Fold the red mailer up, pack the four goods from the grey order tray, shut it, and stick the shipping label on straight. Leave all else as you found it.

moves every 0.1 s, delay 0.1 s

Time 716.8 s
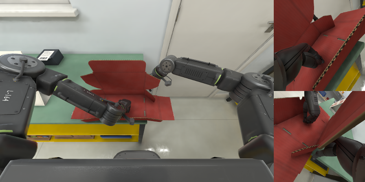C555 R516622339511599499401511504080t515524605i519620582m504629586r485622582l468604571e594568298 L487633310500600501469501405000t512458602i518463604m505460604r490458602l477456592e413556305 E500554

R499496488500500492500i512501499
R499498492i512501499
Ri512500500
Ri512501499
hold
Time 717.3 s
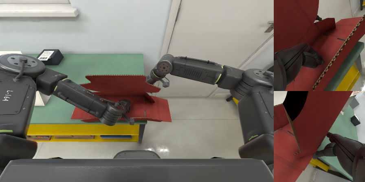C555 R516621335520598499402520506080t515524605i518621581m504629586r485622582l468604571e594565299 L487633310500600501469501405000t512458602i518463604m505460604r490458602l477456592e413556305 E500554

hold
R499500494500498498500i512500499
R499500492500498497500e497495503
R498500490499498496500i512502496
R498500491499499495500i512502495
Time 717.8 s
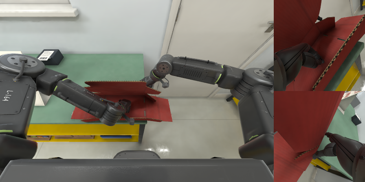C555 R516621334522597499403523507080t515524605i522621581m504629586r485622582l468604571e594564299 L487633310500600501469501405000t512458602i518463604m505460604r490458602l477456592e413556305 E500554

R498500492499499495500i512502495
R498501492500498495500i512500497
R498501493i511498500
Ri510497503
R499500496499498499500i510495506
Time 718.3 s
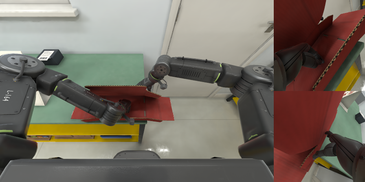C555 R516621331528596498404528507080t515524605i523622578m504629586r485622582l468604571e592563301 L487633310500600501469501405000t512458602i518463604m505460604r490458602l477456592e413556305 E500554

Ri510495506
Ri510494506
Ri509493507
R500502496500497498500
R500503494500497496500i509496503
R500504492499497494500i510501497
